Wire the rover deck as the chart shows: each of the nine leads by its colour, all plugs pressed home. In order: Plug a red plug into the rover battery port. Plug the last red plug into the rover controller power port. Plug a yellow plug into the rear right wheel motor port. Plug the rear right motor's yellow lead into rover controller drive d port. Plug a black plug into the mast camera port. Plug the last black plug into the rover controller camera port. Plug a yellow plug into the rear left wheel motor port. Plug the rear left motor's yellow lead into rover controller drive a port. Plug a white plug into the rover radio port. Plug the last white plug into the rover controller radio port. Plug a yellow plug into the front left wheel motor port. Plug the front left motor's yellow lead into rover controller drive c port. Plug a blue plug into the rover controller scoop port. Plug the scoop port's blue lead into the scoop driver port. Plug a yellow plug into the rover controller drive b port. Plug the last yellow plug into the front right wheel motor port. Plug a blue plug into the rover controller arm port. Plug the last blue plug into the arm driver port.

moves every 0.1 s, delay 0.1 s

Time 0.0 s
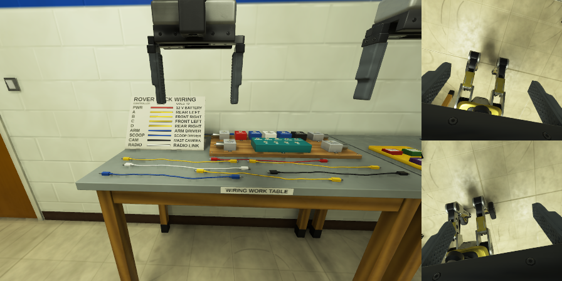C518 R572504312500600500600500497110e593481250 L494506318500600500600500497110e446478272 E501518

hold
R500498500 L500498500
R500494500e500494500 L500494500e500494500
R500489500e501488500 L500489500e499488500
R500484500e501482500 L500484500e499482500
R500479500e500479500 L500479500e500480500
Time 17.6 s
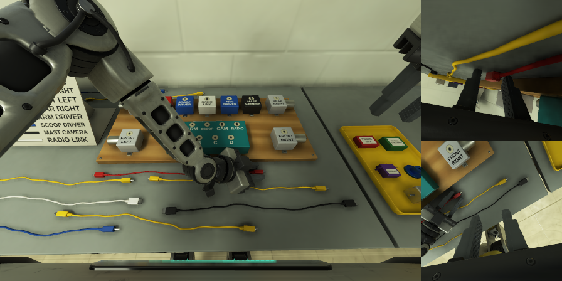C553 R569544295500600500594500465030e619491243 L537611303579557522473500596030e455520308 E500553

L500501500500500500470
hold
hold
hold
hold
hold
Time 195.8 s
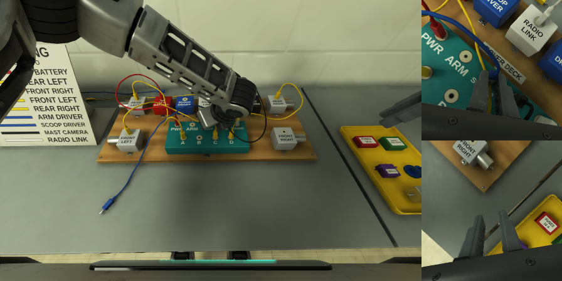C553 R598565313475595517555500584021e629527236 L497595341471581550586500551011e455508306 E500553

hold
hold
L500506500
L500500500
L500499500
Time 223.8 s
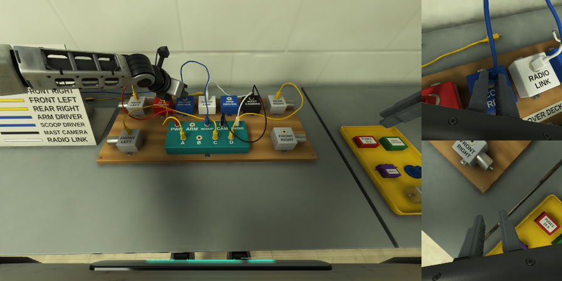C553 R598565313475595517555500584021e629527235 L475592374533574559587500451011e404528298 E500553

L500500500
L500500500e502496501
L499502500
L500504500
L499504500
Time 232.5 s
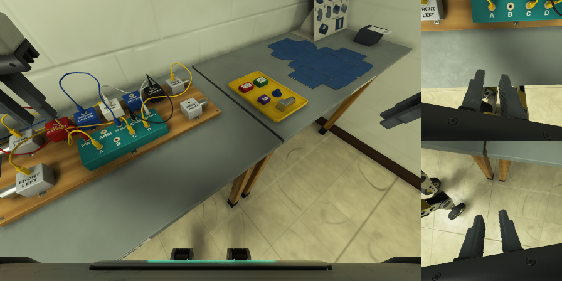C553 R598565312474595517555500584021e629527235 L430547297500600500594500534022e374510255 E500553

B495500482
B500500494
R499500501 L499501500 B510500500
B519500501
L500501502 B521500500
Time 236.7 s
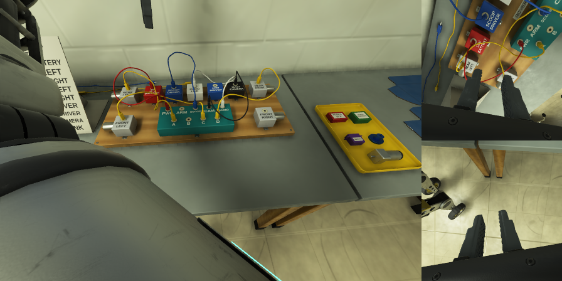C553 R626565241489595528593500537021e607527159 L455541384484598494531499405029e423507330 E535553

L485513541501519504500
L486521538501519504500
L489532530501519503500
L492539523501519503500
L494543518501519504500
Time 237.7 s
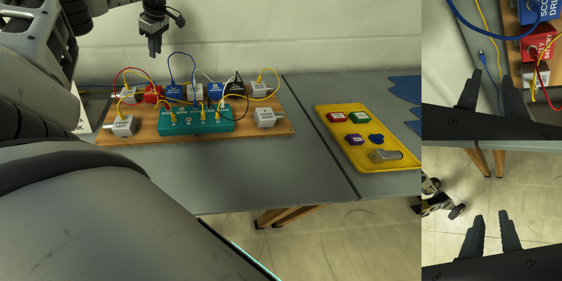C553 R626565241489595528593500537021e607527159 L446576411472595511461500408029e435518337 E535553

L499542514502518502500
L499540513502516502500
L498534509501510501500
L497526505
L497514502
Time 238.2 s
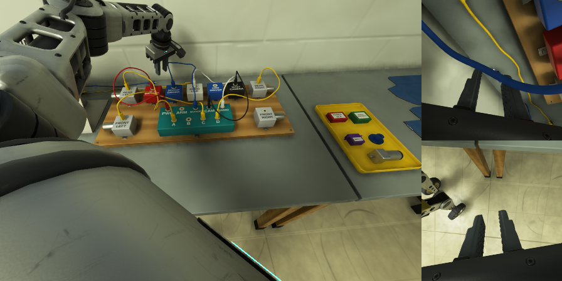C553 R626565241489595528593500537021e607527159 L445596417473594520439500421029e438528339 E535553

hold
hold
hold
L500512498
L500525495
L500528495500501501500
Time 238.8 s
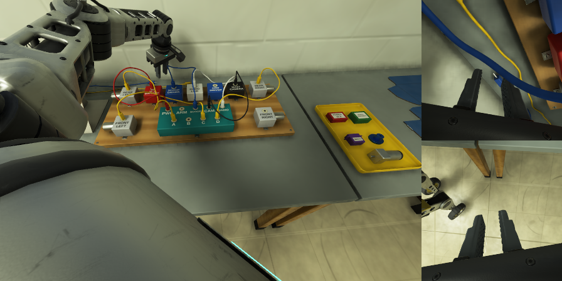C553 R626565241489595528593500537021e607527160 L444600417473594521439500421029e438531339 E535553

L499523497
L498517499
L498512501
L499506501
hold
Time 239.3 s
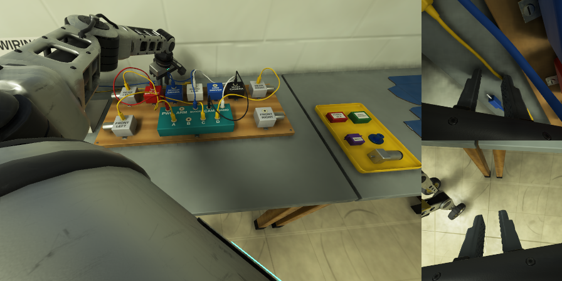C553 R626565241489595528593500537021e607527159 L443612416473594521438499421029e440536339 E535553

hold
L500501500500500500471
hold
hold
hold
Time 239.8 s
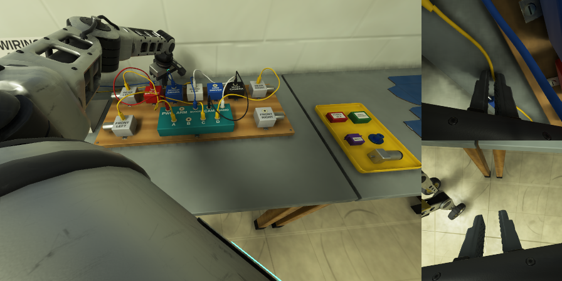C553 R626565241489595528593500537021e607527160 L443612416472594521438499421003e440536339 E535553

hold
hold
L501487497500500499500
L502472494e481479497
L500459492e478473496
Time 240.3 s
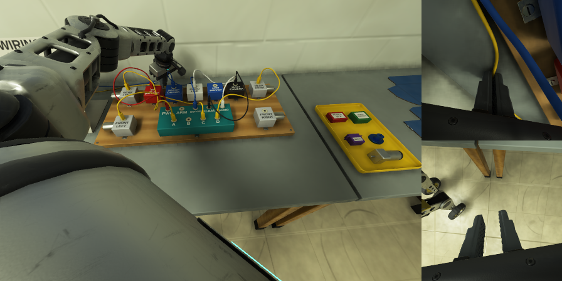C553 R626565241489595528593500537021e607527159 L444610415473594521438500421003e438535338 E535553

L500454491499499499500e480474493
L501451491499499497500e479477491
L502450493500499495500e482479492
L503449495501497490500
L504449496502495485500
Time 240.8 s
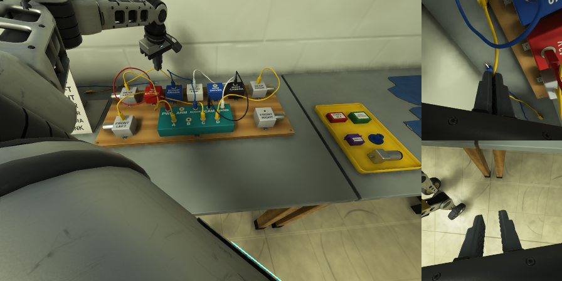C553 R626566241489595528593500537021e607527159 L444585411477595521439503421003e427522335 E535553

L504449497503495483500
L504449498504495483500
L505449499504495482500
L505449499505496482500
L504449499506496482500
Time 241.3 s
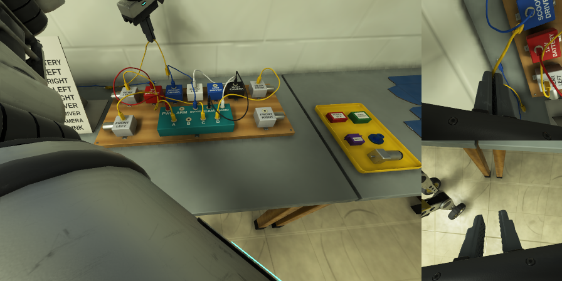C553 R626565241489595528593500537021e607527159 L447557410505596526451525416003e417517329 E535553

L504449499506496482500e490492491
L504448500506496482500e493491492
L504448500507497482500e494493494
L504450500507497482500e495495495
L504450500508497482500e495495495
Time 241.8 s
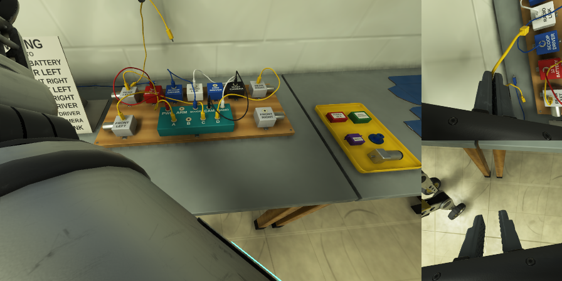C553 R626565241489595528593500537021e607527159 L449529409534586538469548418003e412513325 E535553

L504450500508497483500
L504449499508497483500
L504449496506499482500
L504449492506501481500
L505451485505502481500
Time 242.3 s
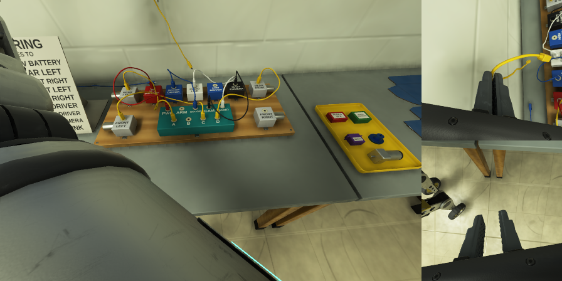C553 R626565241489595528593500537021e607527159 L451502408557565550492565425003e411509324 E535553

L505454477505503482500
L505461467503505484500
L505469459502506486500
L506477453500508488500
L507484449499510490500
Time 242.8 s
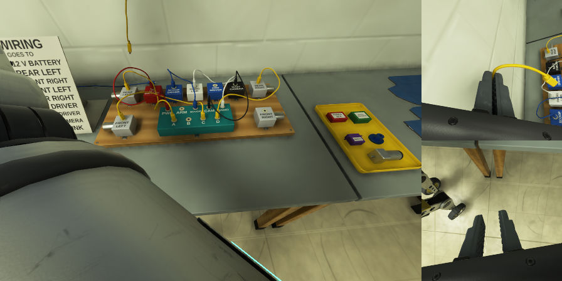C553 R626565241489595528593500537021e607527159 L453479394577540550509570429003e406512320 E535553

L506490447498511492500
L505494446498511494500
L505497446497511496500
L505500446497510499500
L505504446497510501500
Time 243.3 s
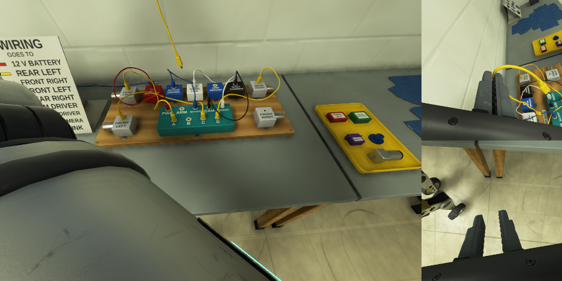C553 R626565241489595528593500537021e607527159 L456473365590529533506567426003e398520313 E535553

L505507447497509501500
L504511448496508504500
L503515448496508509500
L502520449496507511500
L501522454496506511500
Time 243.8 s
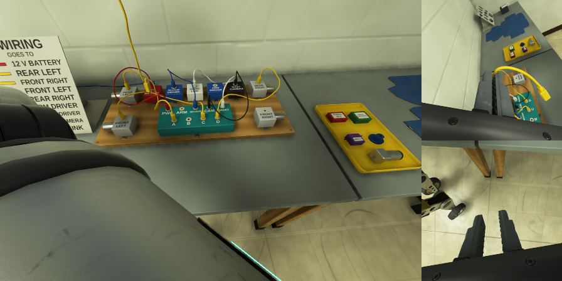C553 R626565241489595528593500537021e607527159 L458478337591536518491562422003e394526309 E535553

L500515472497504508500
L500505490
L501501500
hold
hold
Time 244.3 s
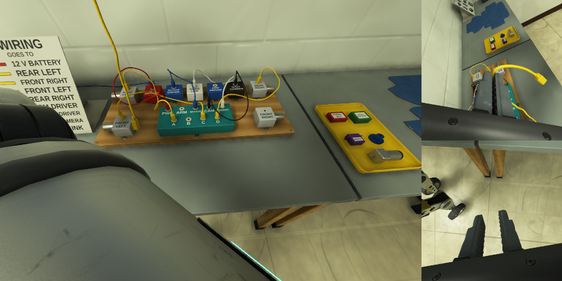C553 R626565241489595528593500537021e607527159 L458483324588547511480558421003e393527308 E535553

L500500500
L500502497499500501500
L501512482498502506500
L503523467497505512500
L506531465497506516500
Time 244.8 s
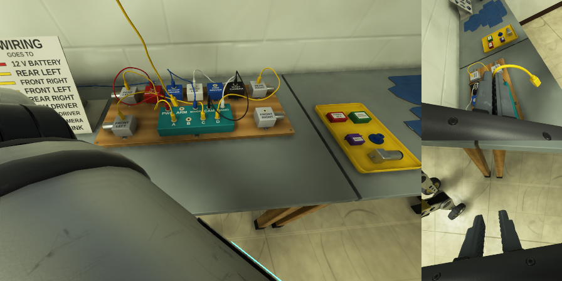C553 R626565241489595528593500537021e607527159 L459486321586550510477556420003e393528307 E535553

L508536471496506518500
L511539479496506518500
L514541485496506518500
L518543491494509516500
L522545496492512514500
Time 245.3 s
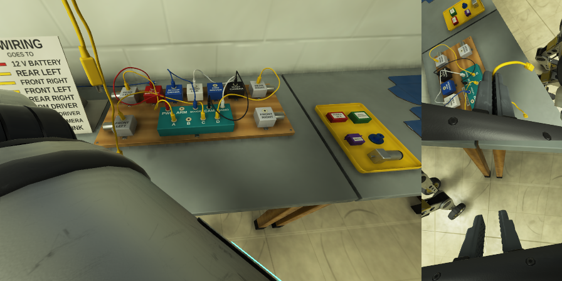C553 R626565241489595528593500537021e607527159 L464505307566575497453539421003e393528307 E535553

L524544498492513512500
L526542499492512511500
L530540500492511509500
L533538500492510507500
L535535501492509504500
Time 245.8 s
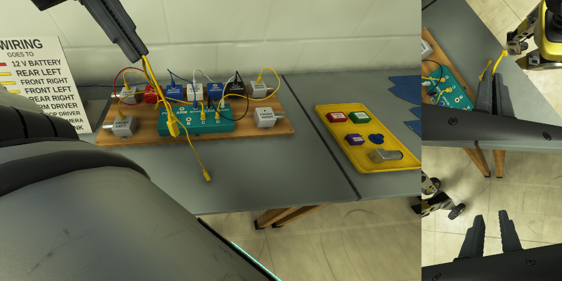C553 R626565241489595528593500537021e607527159 L477529305544585472429514431003e396525311 E535553

L536533501492508502500
L538533502493507501500e524490523
L539533502493506501500
L539532503495504500500
L539533503497502499500
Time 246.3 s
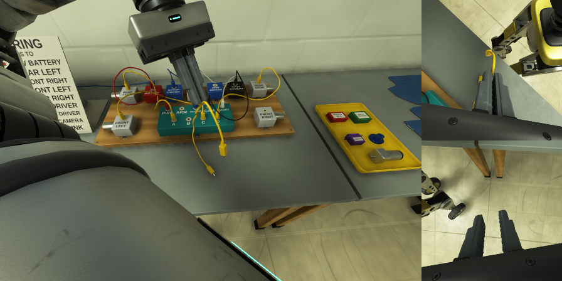C553 R626565241489595528593500537021e607527159 L497547305533582453419500441003e409520324 E535553

L539532504498501498500
L540532504497501498500
L540533504e538504518
L540534504499499499500e540506516
L540533505e540507513
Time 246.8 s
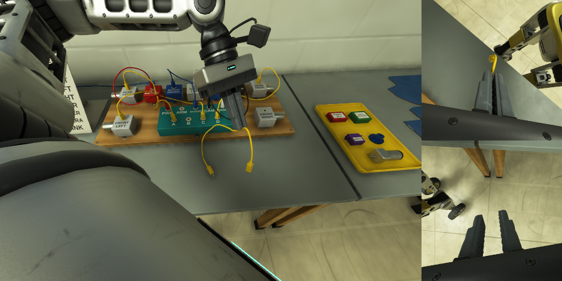C553 R626565241489595528593500537021e607527159 L517565306532578447417497445003e428521335 E535553

Re500501500 L540533505
L541532505
L541533505501498499500
L541534505501497499500
L542532506502497499500
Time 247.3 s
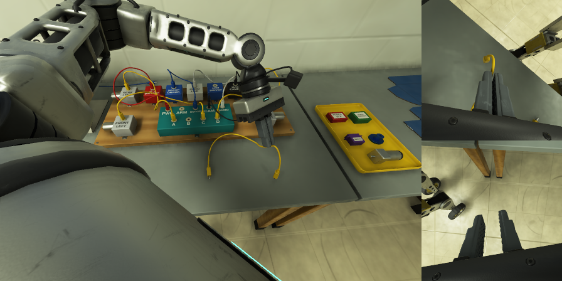C553 R626565241489595528593500537021e607527160 L539584308533578447417497444003e450527341 E535553

L543530506502497499500
L544529506502497499500
L546526506503495499500
L548523507503494498500
L548518507503493497500e540512486
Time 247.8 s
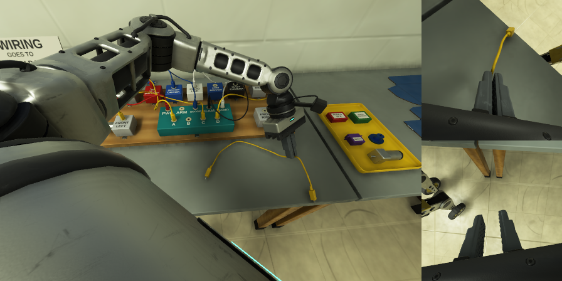C553 R626565241489595528593500537021e607527159 L561601310536579450420499440003e472537338 E535553

L545515506503493498500e536507485
L537511505503494498500
L529507505502496498500
L516502504
L505501501
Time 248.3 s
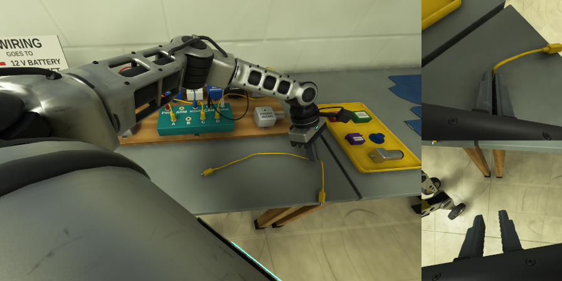C553 R626565241489595528593500537021e607527160 L582608312543580457426504433003e490542331 E535553

L501500501
hold
hold
hold
hold
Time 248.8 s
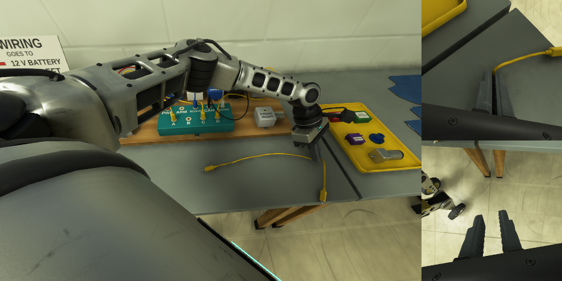C553 R626565241489595528593500537021e607527160 L583608312544579458427504432003e491543330 E535553

hold
L501499506503500503500
L503499513506500505500
L505499518507500506500
L505500520508500507500
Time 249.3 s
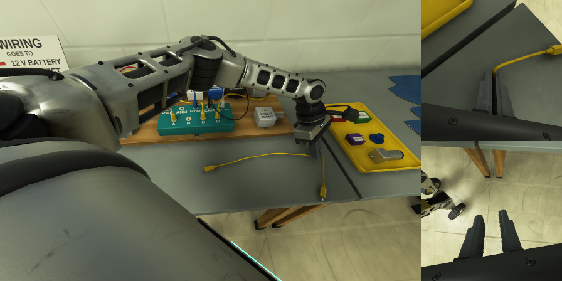C553 R626565241489595528593500537021e607527160 L584608316540584462426504432003e493541329 E535553

L504502518508500507500
L503504513506500505500
L502503507
hold
L500500500
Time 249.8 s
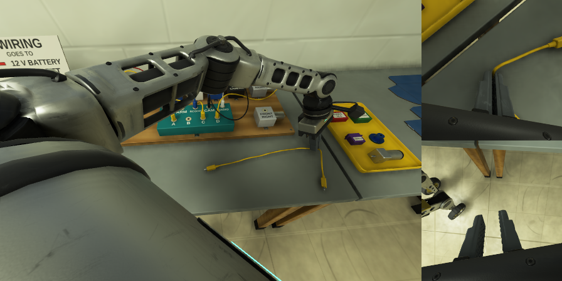C553 R626565241489595528593500537021e607527160 L586609323532590471426505433003e500540325 E535553

hold
hold
L500500500500500500523
hold
hold
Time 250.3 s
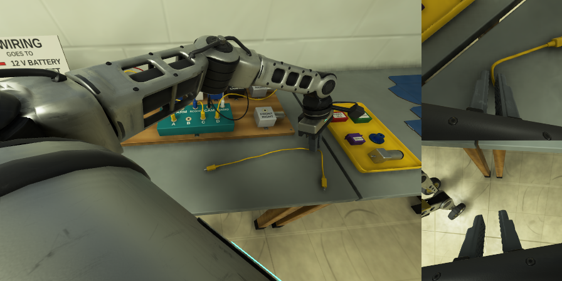C553 R626565241489595528593500537021e607527160 L586609323532590471426505433025e500540325 E535553

hold
L497492502
L492477507e490482510
L486464511501499501500
L481459512501498501500
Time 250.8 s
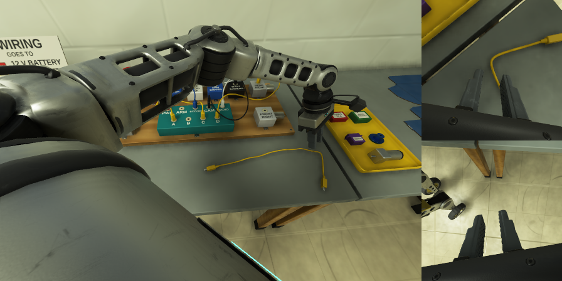C553 R626565241489595528593500537021e607527159 L584603325532590471426505433026e498537327 E535553

L480463511503496503500
L482473512507492507500
L483481511509489511500
L482485509509488512500e499471497
L479488507508489512495e499472496
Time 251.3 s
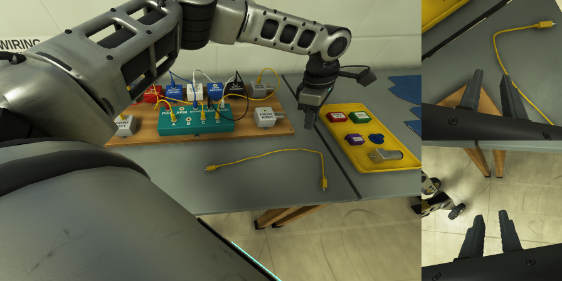C553 R626565241489595528593500537021e607527159 L574587331524596485436505424026e490521332 E535553

L475491505508489512500
L474494502508488512500
L473496501507488513500
L472497500506489513500
L471498498505489513500
